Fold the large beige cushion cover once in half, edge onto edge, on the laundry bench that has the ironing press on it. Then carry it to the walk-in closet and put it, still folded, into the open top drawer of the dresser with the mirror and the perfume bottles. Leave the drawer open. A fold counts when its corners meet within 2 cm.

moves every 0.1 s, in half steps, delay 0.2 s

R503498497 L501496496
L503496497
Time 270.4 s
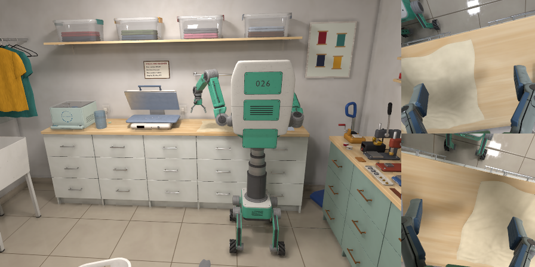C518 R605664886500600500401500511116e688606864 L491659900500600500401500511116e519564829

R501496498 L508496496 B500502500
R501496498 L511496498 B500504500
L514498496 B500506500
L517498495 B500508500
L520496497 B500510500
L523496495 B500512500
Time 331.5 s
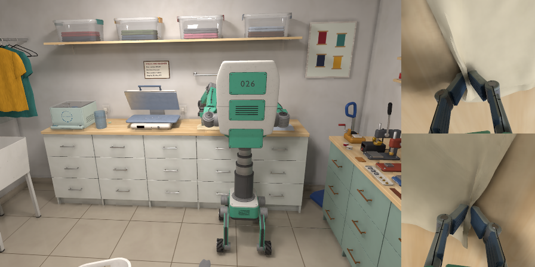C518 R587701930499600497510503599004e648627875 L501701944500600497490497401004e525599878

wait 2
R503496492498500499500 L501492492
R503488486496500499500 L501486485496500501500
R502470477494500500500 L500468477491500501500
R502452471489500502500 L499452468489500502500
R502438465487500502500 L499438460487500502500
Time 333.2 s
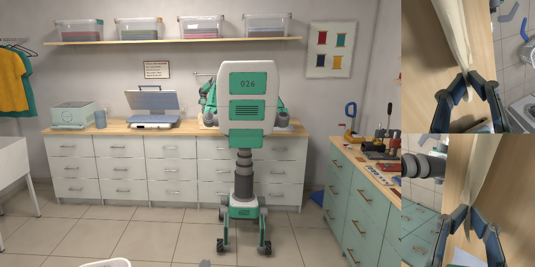C518 R589662910496592461510539592004e653614871 L503662920496592462490462408004e531583863

R510454478485500501500 L511452476483500500500
R508468484489500500500 L508466484489500500500
R506480489494500500500 L504480489493500502500
L503488492
hold
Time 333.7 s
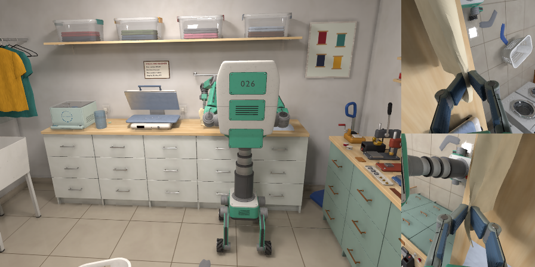C518 R592651905495587451509549586004e653612870 L505651915495587451491451414004e532582861

R501498496
hold
hold
hold
hold
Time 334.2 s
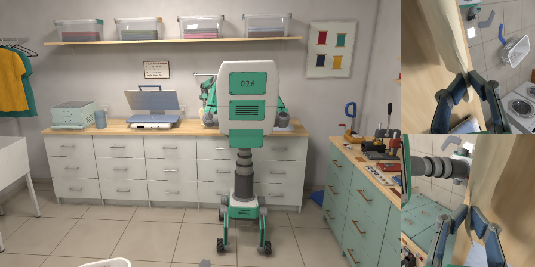C518 R592651905495587451510550586004e652612870 L505651914494587450491450414004e532582861

hold
hold
hold
hold
hold
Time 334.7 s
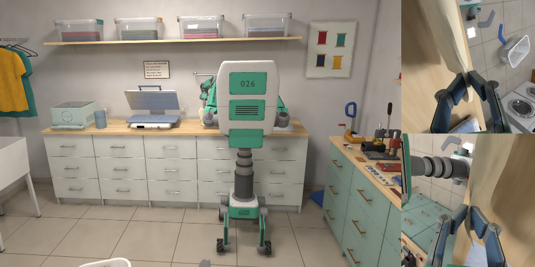C518 R592651905495587451509550586004e653612870 L505651914494587451491450414004e532582861

hold
hold
hold
hold
R502496505504500499500 L502494505504500499500
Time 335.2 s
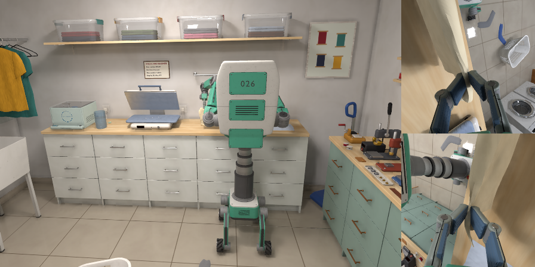C518 R592651905495587451509550586004e653612870 L505651914494587451491450414004e532582861

R503494516511500500500 L505492517511500498500
R504490531522500499500 L505490534522500497500
R507488545531500496500 L505488546531500496500
R509484552536500496500 L507486553536500496500
R508484556537500496500 L506484555537500496500
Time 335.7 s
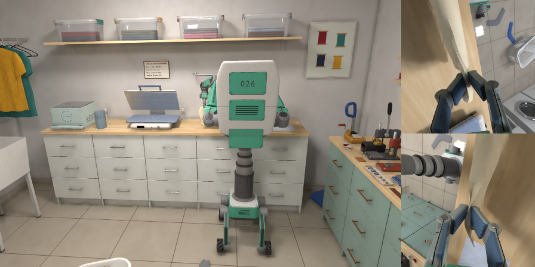C518 R592649912496593464510537593004e651609869 L506649922496593464490464407004e531581860

R507484558539500497500 L508484556539500497500
R507484558540500495500 L509484558540500495500
R508486560540500495500 L508486562540500495500
R507486564540500495500e486488491 L508486567540500495500
R509490571539500497500e485492495 L511488572539500497500
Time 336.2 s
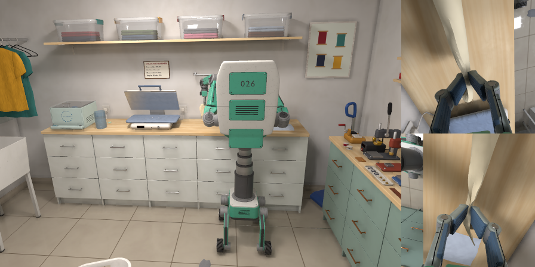C518 R593646929500600498511502599004e648604866 L507646938500600498489498401004e529578858

R511490576539500497500 L512490574539500497500
R513492579540500495500 L513492579540500495500
R510498574540500495500 L510496574538500494500
R507518545533500497500 L506518544533500497500
R504540508524500498500 L504540508524500498500
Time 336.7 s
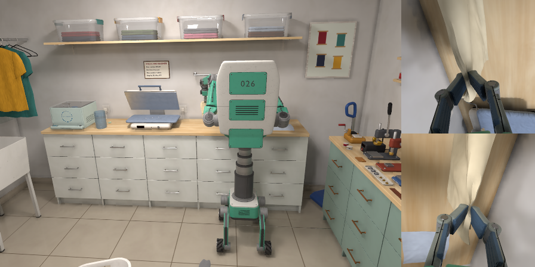C518 R595645950504595532510467594004e645604865 L509645959504594533490533406004e527579859

R501550468 L501550468
R497552442502498501500 L497552442502500501500e502488482
R496554433496498501500 L494552434497500501500e503490484
R495556435493500502500 L495554435494500500500
R495556437493502502500 L495556437493500502500
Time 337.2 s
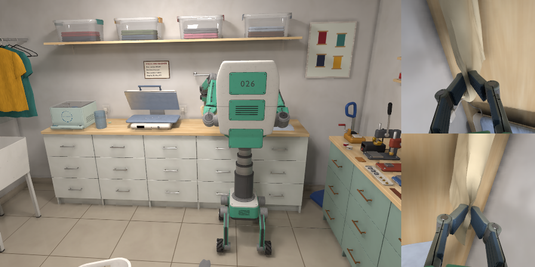C518 R595657944505591542509458590004e654600863 L509657954505591542490542410004e527575855

R495556437493500502500 L493556436493500502500
R495554437493500502500 L494554434493500502500
R495554435491500501500 L495552435491500501500
R495554437491500501500 L495554437491500501500
R495556437491500501500 L495554437492500499500
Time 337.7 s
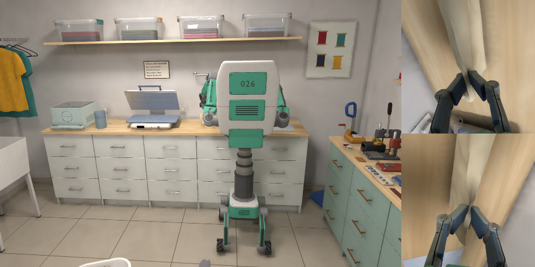C518 R593674926504593536510464593004e659598862 L507674935504593536490536407004e524572850

R493554436493500502500e493502502 L493554436494500500500
R494554434494500500500 L493554436493500502500
R495552435494500500500 L493552436493500502500
R496548439493500502500 L496548439493500502500
R495540447493500502500 L496538446494500500500
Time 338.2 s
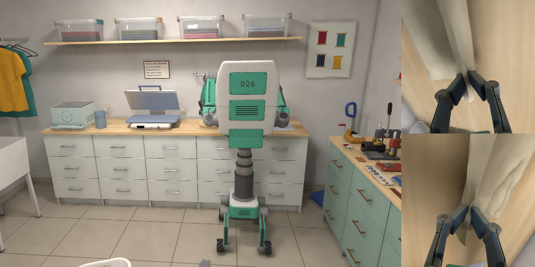C518 R591690908503595530510470595004e658598862 L505690918503595530490530405004e517571851

R497530454494500500500 L497528454496500501500
R499520468 L499518468497500501500
R500510481498500499514 L500510481497500501515
R501504490 L501502490498500499514
L501498496
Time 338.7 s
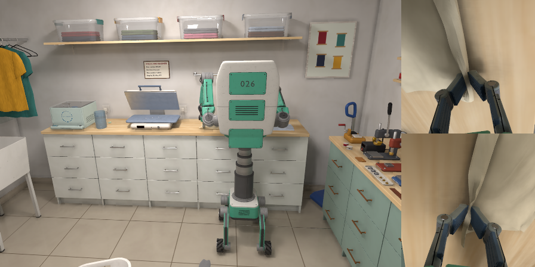C518 R590698899503597526510474596004e656599863 L504698908503596526489526404004e512572852

hold
R501496496 L501496496
R500496487 L500496487
R500494477 L499494474
R497494465 L498494463
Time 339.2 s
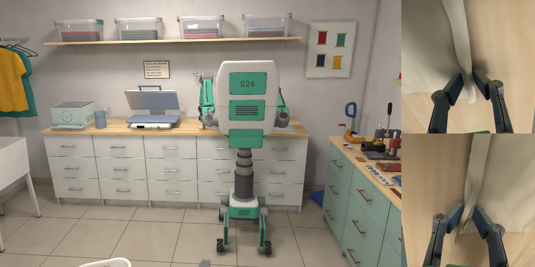C518 R590699898503597525510475596018e656599863 L504699907503597526490526404018e511572852

R498494459 L497494461
R497492461 L496492463
R497488467499500502500 L497486467499500502500
R498474476495500502500 L500474475493500502500
R502460488489500502522 L502460488489500502522
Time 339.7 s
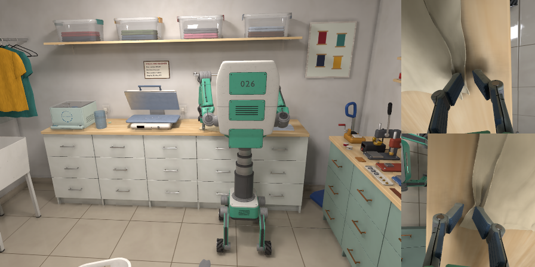C518 R589697888503597525510475596018e655595860 L502697897503597526489526404018e508568845

R506450502482500502500 L504448501482500502500
R505444510478500503500 L504442512478500503500
R503448516476500502500 L504446518478500503500
R502456518478500503500 L504456518478500503500
R501468515482500502500 L501468515482500502500
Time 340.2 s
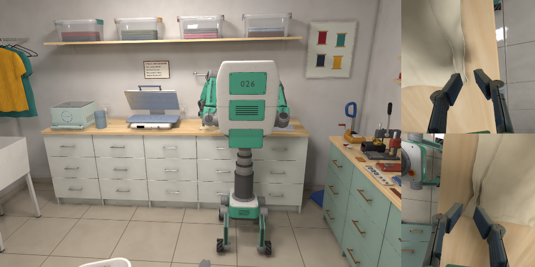C518 R589684889501600509511491599039e663597861 L503684898501600510489510401039e528568841

R501480509489500500500 L501478509489500502500
R501488503496500501500
L501494498498500499500
hold
hold
